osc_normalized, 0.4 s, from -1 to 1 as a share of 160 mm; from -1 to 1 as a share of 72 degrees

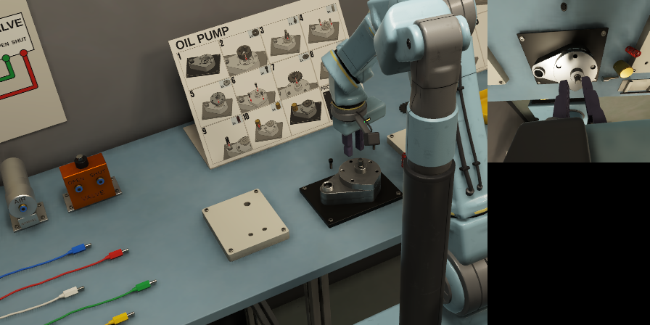R 452 -16 112, 1 -1 -100, 15 -99 1, 18. Camera -518 540 972, 75 -25 -61, -40 -91 -12

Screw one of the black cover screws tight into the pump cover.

[0.407, 0.030, -0.001, -0.001, 0.007, 0.537, 0.49]
